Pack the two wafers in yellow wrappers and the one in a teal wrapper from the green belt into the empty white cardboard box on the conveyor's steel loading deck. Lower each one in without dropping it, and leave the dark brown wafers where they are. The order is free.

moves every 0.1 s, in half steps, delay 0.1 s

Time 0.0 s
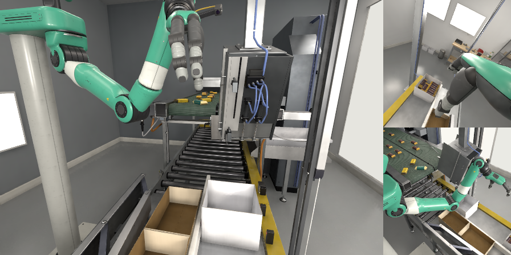C514 R503495346515597481488483402119t521486652i530630654m506630655

hold
Ri499500500m500498500
Ri497500500m500476498
Ri494500500m501446482
Ri493500499m502435454
Rm502455449
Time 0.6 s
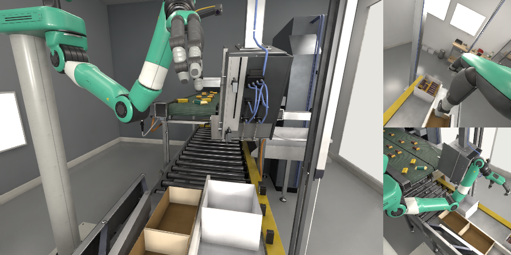C514 R503495346515597481488483402108t521486652i527630653m506600650

Rm502482466
hold
Rm500498492
Ri500499500m500499494
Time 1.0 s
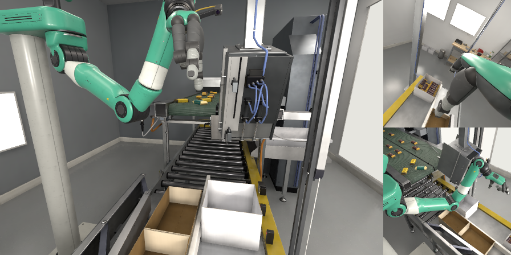C514 R503495346515597481488483402084t521486652i522626654m508555599

R502500524496496496500t500506501i500494500
R504502560489492489500t500511501i499489500
R504504590487488483500t500513501i500490499
R505504602487488481500t500513500i500490499
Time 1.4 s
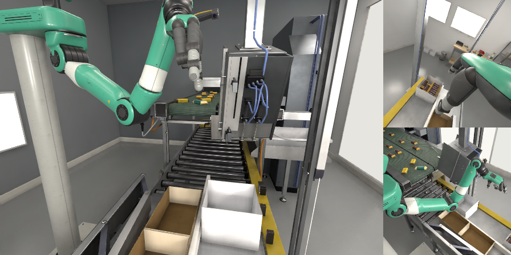C514 R504495352520596478490480403072t522493653i522617655m508554593

R506504606487486481500t500512500i500488500
R506504608489486483500t500512500i500493500
R504502606493486484500t500501500i500498500
R506502608495486486500t500505500i500494500m500500499
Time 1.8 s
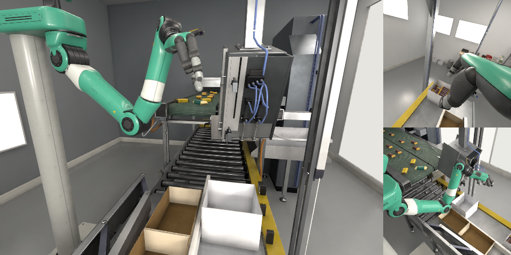C514 R505496375536589471497471404049t522509653i522603654m508554593

R506502608497488488500t500501500i500498500m500501500
R506502606499488488500t500504500
R508500606499488490500t500503500i500497500
R508500606499490492500t500509500i501491500m500499497
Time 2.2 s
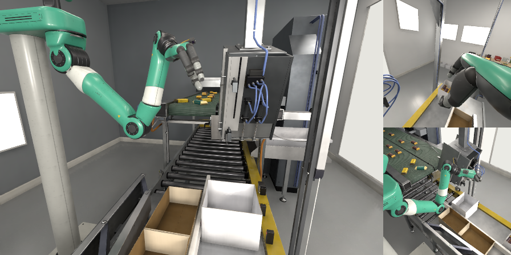C514 R507496398548583473503468405046t522512653i522601654m508555593

R510500608502490494500t500501500i500499500m500499500
R510500606504490494500t500499500i500504500
R510500606504490496500i499506500
R508500606504490496500
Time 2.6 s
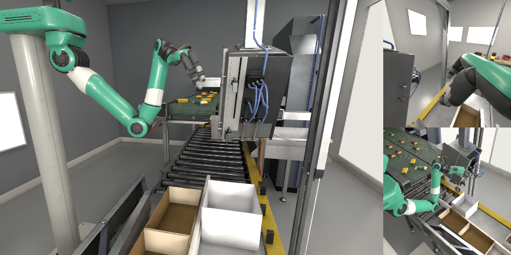C514 R509496422555580477508467406040t522516653i522598654m508554593

R508500606504490496500
R508500606504490498500
R506502606504488498500
R503502604504488496500
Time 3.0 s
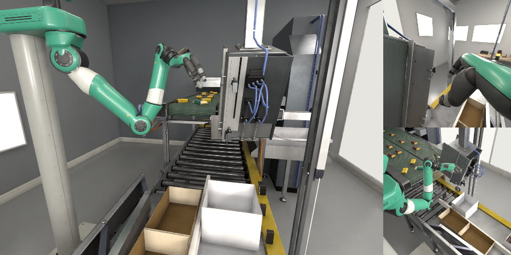C514 R511496446559579482514469406043t522514653i521601654m508554593

R503502604504488496500
R503502604504490496500
R503502604504490496500
R505500604504488496500
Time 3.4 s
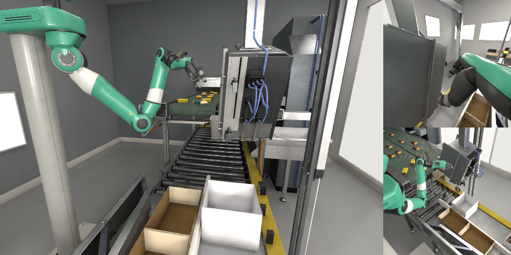C514 R512496469563577489520470407043t522514653i521601654m508554593

R507500604504488498500
R507500604506490500500
R511500603506490500500
R515500603506492500500
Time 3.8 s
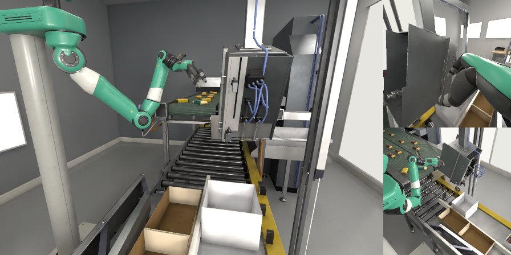C514 R513496493565576496527472408043t522514653i521601654m508554593

R521498603506494502500
R525498602506494506500
R527498600507494508500
R529496600507494508500
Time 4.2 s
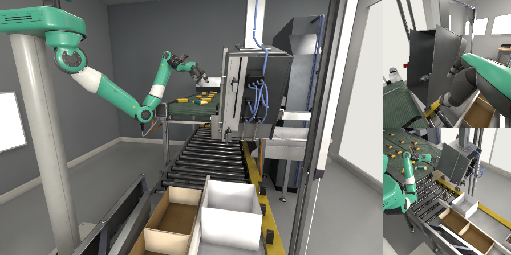C514 R518496516563577502531477408043t522514653i521601654m508554593

R531498600507496508500
R531500600507496508500
R525504602509494507500
R521508603509494509500
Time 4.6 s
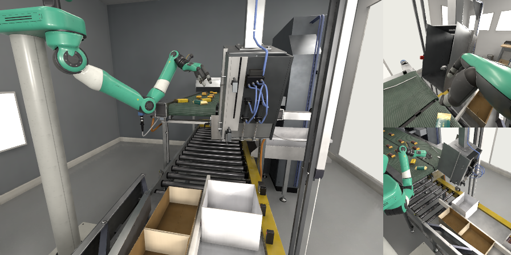C514 R524496539558581506535482408043t522514653i521601654m508554593

R513514601511492507500
R503520600510492505500
R493526599512490503500
R487532597512490501500
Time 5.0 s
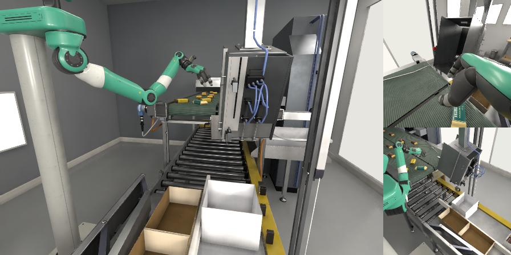C514 R527500562553584514539490409043t522514653i521601654m508554593

R485540591512490499500
R485546591512488499500
R494548579510490499500
R505544564506494498500
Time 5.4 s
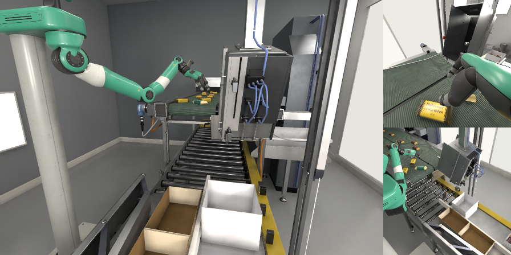C514 R523508583551582524546498411043t522514653i521601654m508554593

R507530542504496498500
R503512518
R502502500
hold
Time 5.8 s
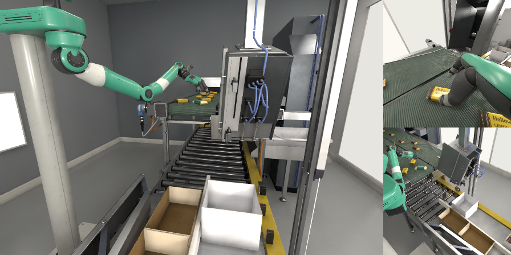C514 R524515593551581528548499412043t522514653i521601654m508554593

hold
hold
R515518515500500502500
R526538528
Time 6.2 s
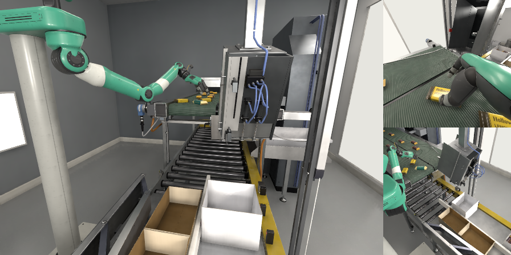C514 R524515593551581528548500413043t522514653i521601654m508554593

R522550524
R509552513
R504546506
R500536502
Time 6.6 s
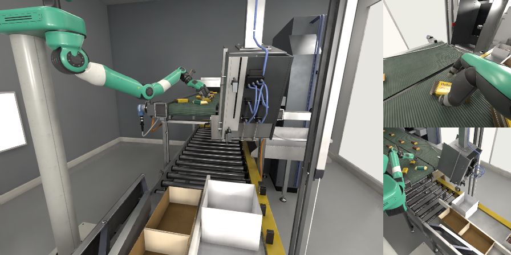C514 R528525598551582528548500412043t522514653i521601654m508554593

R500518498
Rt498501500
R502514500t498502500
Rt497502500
